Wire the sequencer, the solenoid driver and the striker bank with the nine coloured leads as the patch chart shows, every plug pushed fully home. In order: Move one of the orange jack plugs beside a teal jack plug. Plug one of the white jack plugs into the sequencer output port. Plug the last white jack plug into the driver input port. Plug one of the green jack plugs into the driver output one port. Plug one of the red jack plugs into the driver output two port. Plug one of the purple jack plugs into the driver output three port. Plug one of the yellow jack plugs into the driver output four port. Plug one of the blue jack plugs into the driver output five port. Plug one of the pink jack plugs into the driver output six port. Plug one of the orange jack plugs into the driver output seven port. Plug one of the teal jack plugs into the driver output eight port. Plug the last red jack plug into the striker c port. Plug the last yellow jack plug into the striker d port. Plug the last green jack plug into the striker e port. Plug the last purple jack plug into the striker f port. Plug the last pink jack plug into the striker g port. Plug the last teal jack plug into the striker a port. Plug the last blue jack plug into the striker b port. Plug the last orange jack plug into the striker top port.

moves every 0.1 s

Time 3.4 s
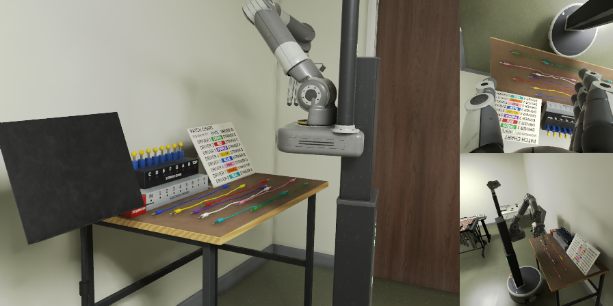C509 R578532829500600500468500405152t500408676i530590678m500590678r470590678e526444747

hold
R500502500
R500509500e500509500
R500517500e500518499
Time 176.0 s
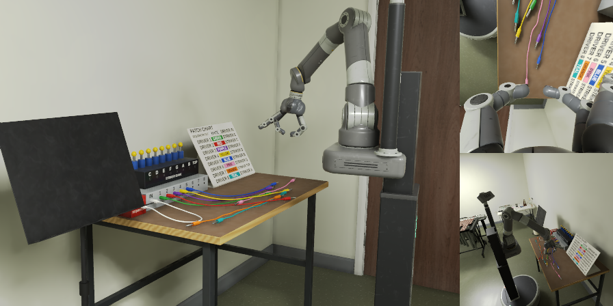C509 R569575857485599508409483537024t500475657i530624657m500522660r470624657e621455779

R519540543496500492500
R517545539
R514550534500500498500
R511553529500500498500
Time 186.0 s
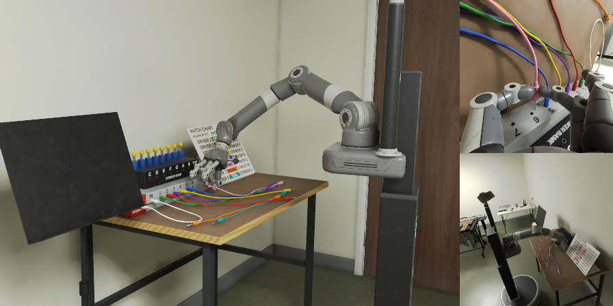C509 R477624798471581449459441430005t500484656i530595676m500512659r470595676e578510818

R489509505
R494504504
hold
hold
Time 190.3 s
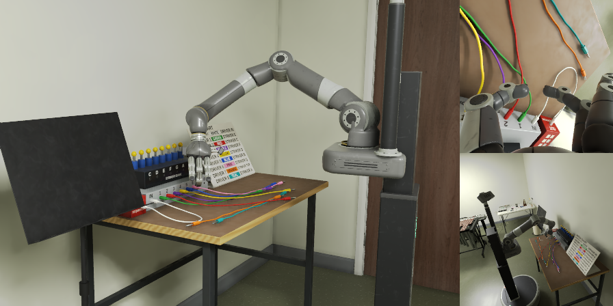C509 R471612751504595468514467406024t500475658i530622659m500522660r470624657e552495787

R501504441508480502500
R502506441508479503500
R502507441508479503500
R503507442508479504500
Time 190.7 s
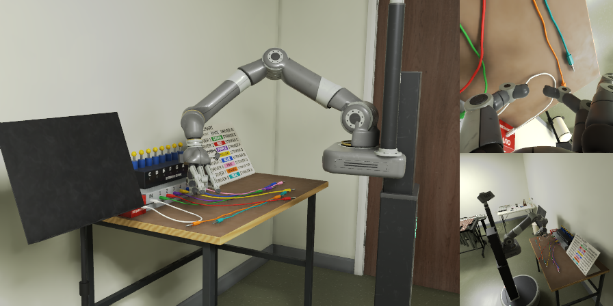C509 R472615726509598482544480413024t500475658i530622659m500522660r470624657e543494770

R504508442508478505500
R505509445507481505500
R505509452505487504500
R504507470503493502500
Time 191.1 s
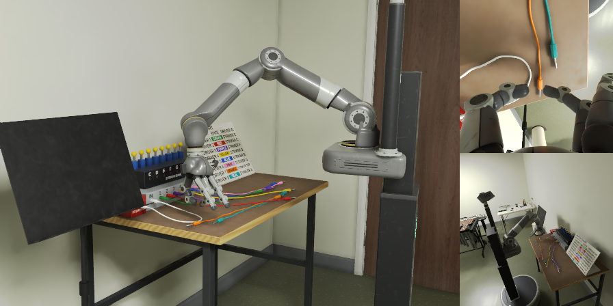C509 R474619702506600494568492427024t500475658i530622659m500522660r470624657e538494752

R501504487
R500502497
hold
hold
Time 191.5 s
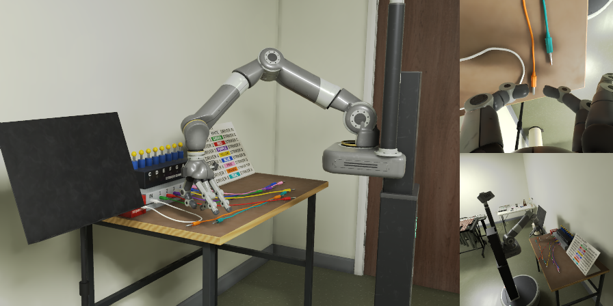C509 R474620699505600495569493428024t500475658i530622659m500522660r470624657e537495749

hold
R500507499500499501500
R499516498500498501500
R499521499500498500500
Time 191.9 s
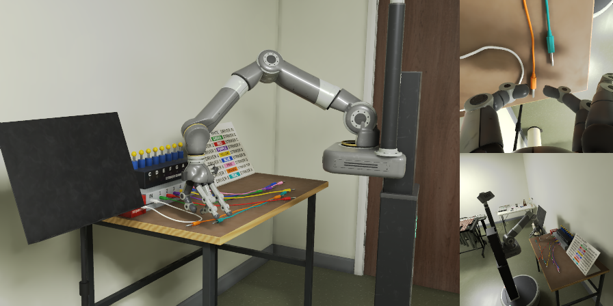C509 R474625698505600495570494429024t500475658i530622659m500522660r470624657e536496748

R499521500500498500500
R500518500
R501514499
R504507496
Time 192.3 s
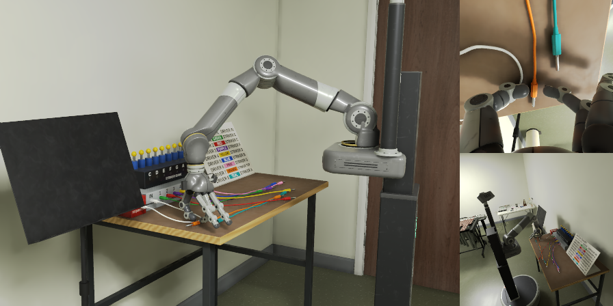C509 R474632698505600496572494430024t500475658i530622659m500522660r470624657e533502748

R508502493
R509500492
R506500494
R501502499
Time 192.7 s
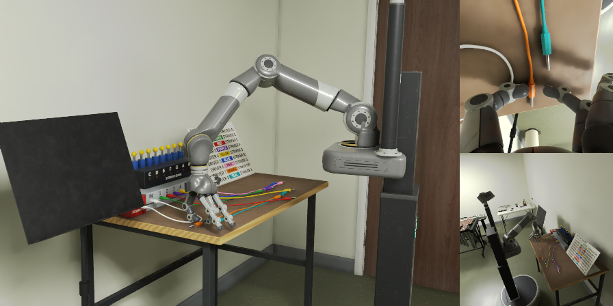C509 R477632695504600496571494430024t500475658i530622659m500522660r470624657e533500746

R498503503
R497503503
R498503502t500504500m500496500
R500503501t500505500m500495500
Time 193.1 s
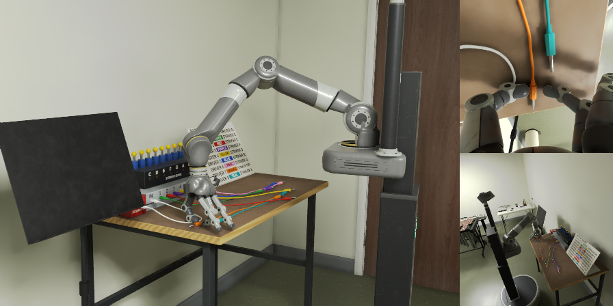C509 R476634696505600496572494430021t500476658i530622659m500521660r470624657e533502746

R500503501t500505500m500495500
Rt500504500m500495500
Rt500503500m500495500
Rt500503500m500495500
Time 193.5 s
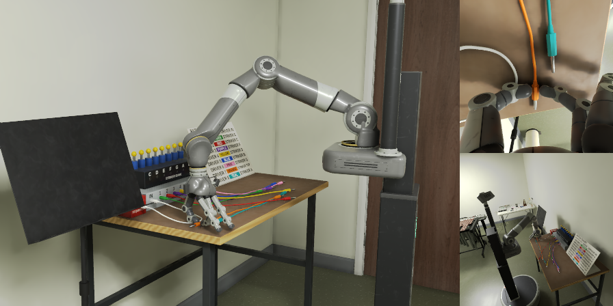C509 R476634696504600496571494430011t500480658i530622659m500515660r470624657e533502746

R501501499t500504500m500495500
Rt500499500m500499499
Rt500506497i500501499m500489494r500497503
Rt500513492i500497502m500479486r500493506
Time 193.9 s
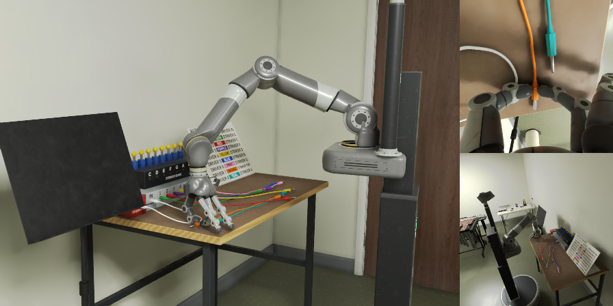C509 R476634696504600496571494430007t500481657i530622660m500512660r470624658e533502746

Rt500518490i500493505m500472481r500493506
Ri500492506r500492506
R500498500499500499500t500517490i500495504r500492506
R500489500498500498500t500517490i500498501r500492506
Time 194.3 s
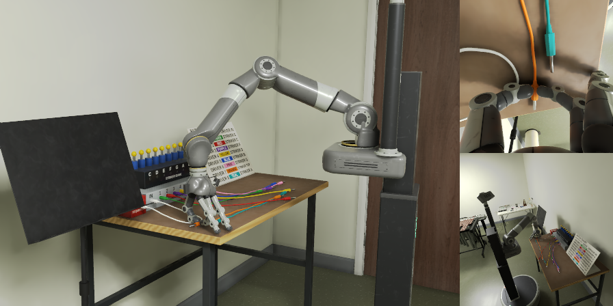C509 R476634696506600495571492430005t500482657i530609670m500511659r470614666e533502747

R500479501497500497500i500499500r500492505e504495513
R500473501495500495500t500517490i500499500m500473482r500492505
R500474500493500493500i500495503r500492505
R499484500i500492504r500492505
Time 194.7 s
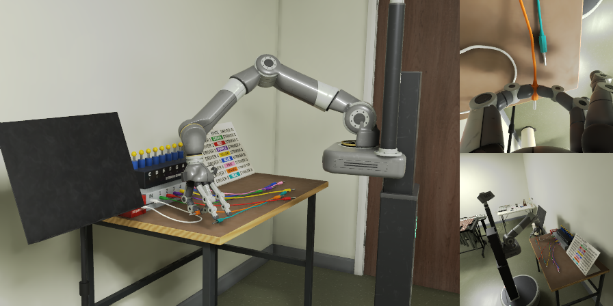C509 R476623696512598487571482431005t500483657i530606671m500511660r470604672e534500753

R499495500
Ri500495503m500473481r500497501
Ri500494503r500499500
hold
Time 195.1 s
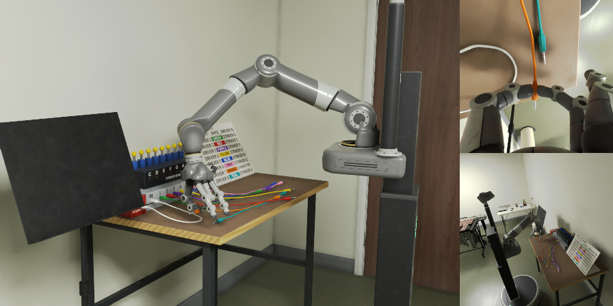C509 R476622696513598487570482431005t500483657i530598675m500510660r470599674e535501753

Ri500497501r500497501
Ri500498501
R501492501r500496502
R503477504
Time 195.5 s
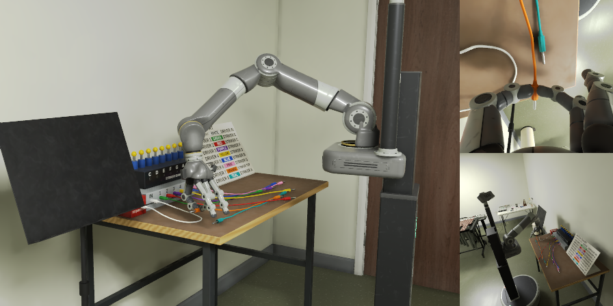C509 R476620696513598487570482431005t500483657i530595676m500510660r470596676e535500754

R506462509
R511451517
R515448525500502499500
R518449530499505498500
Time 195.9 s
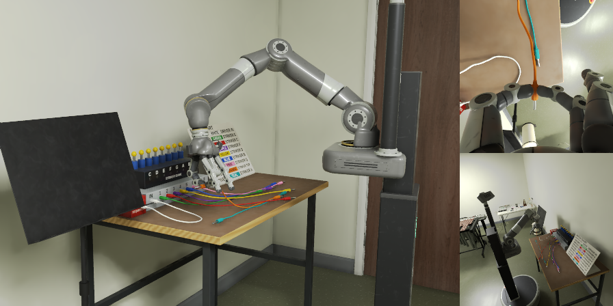C509 R482599705512598486569482430005t500483657i530595677m500510660r470595676e545485759

R521452533499510497500
R522455536499515497500
R524458538499518497500
R524460539499519496500
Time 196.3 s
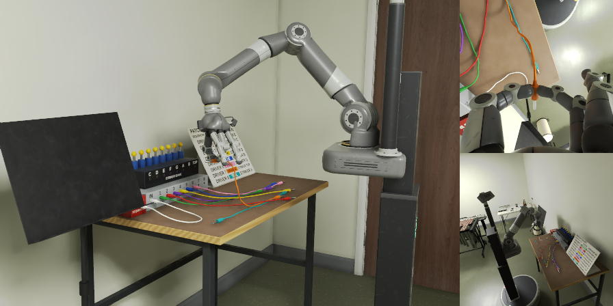C509 R490582718511598483553479418005t500483657i530595677m500510660r470595677e563470766

R524461540498519496500
R525461541498519497500
R526462542498519497500
R526463542498518497500
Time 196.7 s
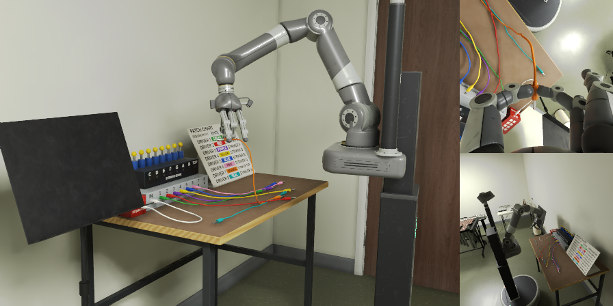C509 R503562738508597476524475406005t500483657i530595677m500510660r470595677e584457767

R525464543497518497500
R525464543497518497500
R526464543498518497500
R525464543498518498500
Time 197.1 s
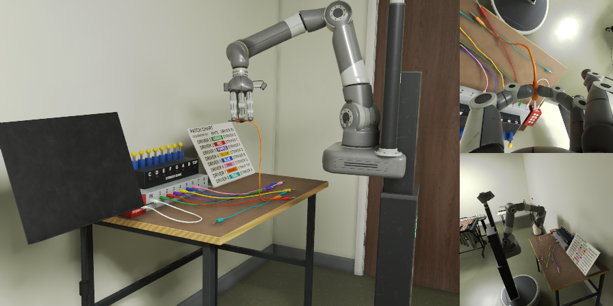C509 R513546757503596471497471404005t500483657i530595677m500510660r470595677e601449759

R524465542497519498500
R524466541497518498500
R522467539497517498500
R521468536497517498500
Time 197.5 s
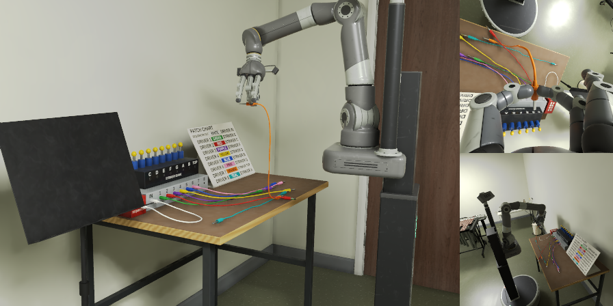C509 R523532774495594467471467410005t500483657i530595677m500510660r470595677e610446750

R519469534498517499500
R518470532498516499500
R516471529497516499500
R514473527497516500500
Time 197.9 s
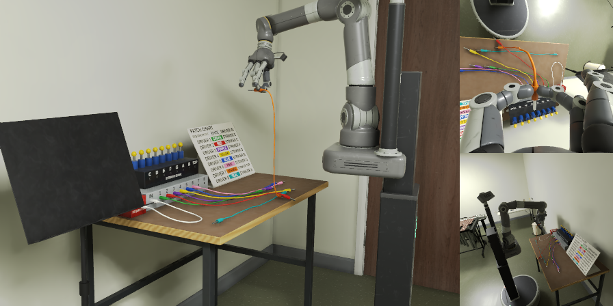C509 R531518788487593465449464422005t500483657i530595677m500510660r470595677e613446746

R513473525498515500500
R512473522498514500500
R509472520498512500500
R507470518498509500500
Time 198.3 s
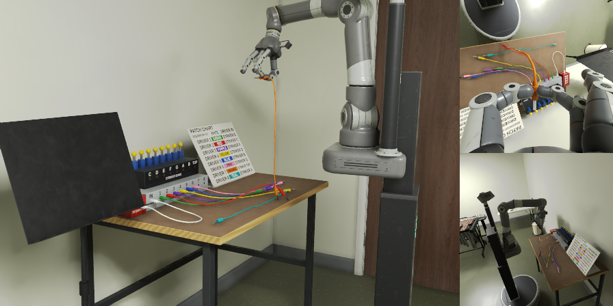C509 R535506797479592466435461435005t500483657i530595677m500510660r470595677e614445745

R506470518500506500500
R505471518
R505474521503500501500
R505479527505499502500
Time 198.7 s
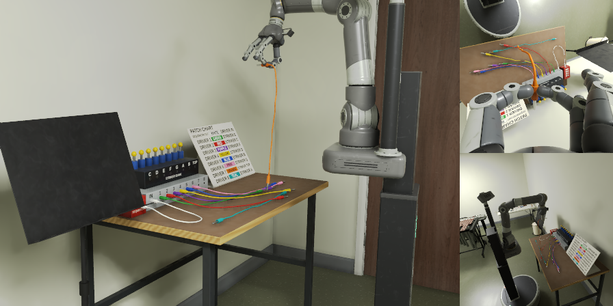C509 R538494806477593470433462436005t500483657i530595677m500510660r470595677e614446750

R507484530506499503500
R507488532506499503500
R507490534506499503500
R507492535506499503500e503504520
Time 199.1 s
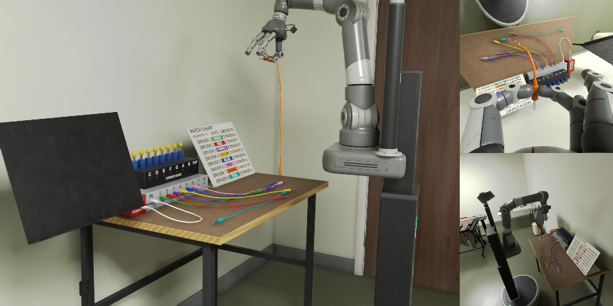C509 R540488821473594478436465431005t500483657i530595677m500510660r470595677e614447757

R507493534506499503500
R507494535505500502500
R506495534505500502500
R506497535505499503500
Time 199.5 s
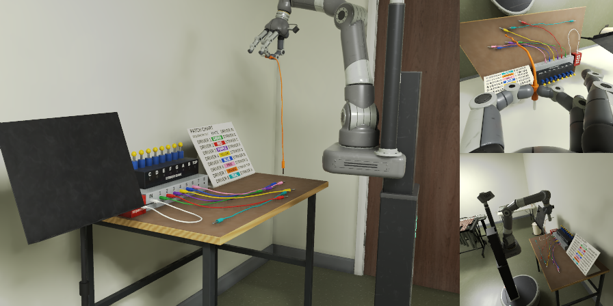C509 R543486837470594485438468428005t500483657i530595677m500510660r470595677e615450766

R508498535505499503500
R508499535505499503500
R507500535505499503500
R507501535504499503500
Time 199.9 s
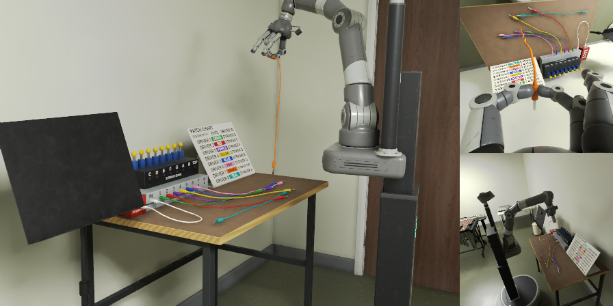C509 R547486852466593490441470425005t500483657i530595677m500510660r470595677e615453776

R507502535505499503500
R507503535505500503500
R507503534505500503500
R507504534505499503500
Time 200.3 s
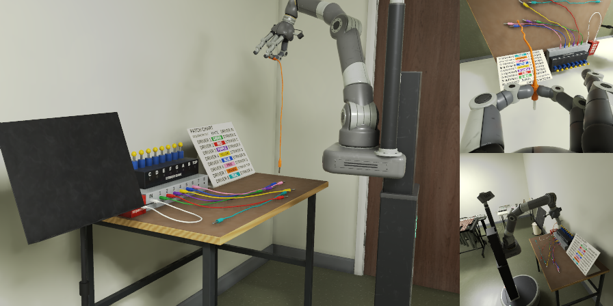C509 R550487868462592496443473422005t500483657i530595677m500510660r470595677e615458786

R507506535505499503500
R507508535505499503500
R507509534505499504500
R507511533505499504500
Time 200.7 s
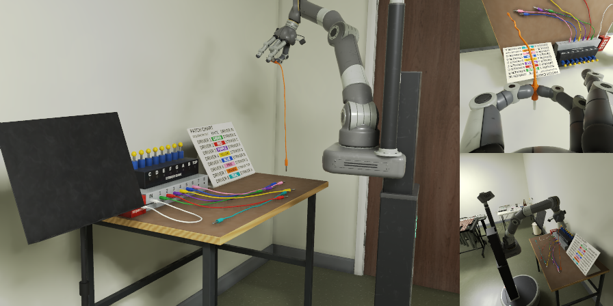C509 R553491883457590501446475419005t500483657i530595677m500510660r470595677e615465796

R507513532506499504500
R506516531506498504500
R506520527506498504500
R505524524505499504500
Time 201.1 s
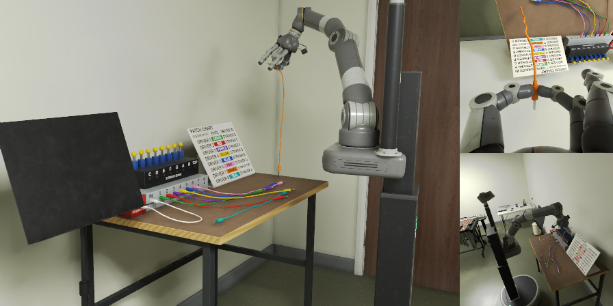C509 R555499897452587507450479416005t500483657i530595677m500510660r470595677e617471803

R501524516504499503500
R495522506
R487519494501500501500e510491491
R480515484e507486484
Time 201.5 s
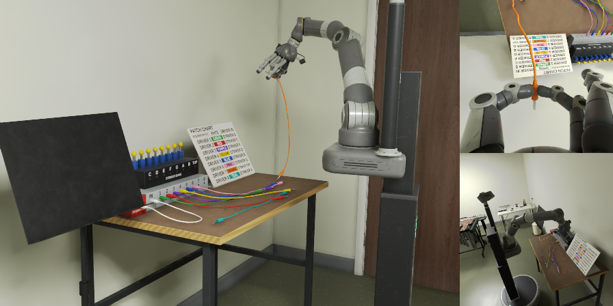C509 R552509898449586508451480415005t500483657i530595677m500510660r470595677e621470802

R476512478e502484481
R473512475e499485481
R473514475e498487482
R473515475
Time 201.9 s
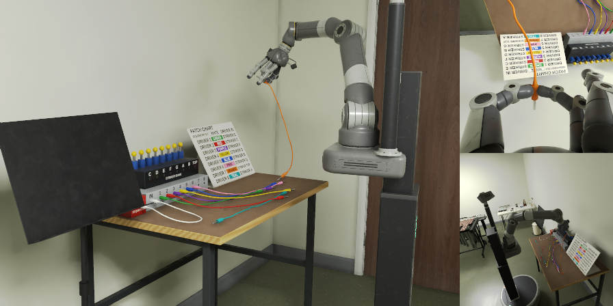C509 R540515887450586509451480415005t500483657i530595677m500510660r470595677e621464795

R472516474499500500500
R471517472
R471520471498499499500
R471521471497499499500
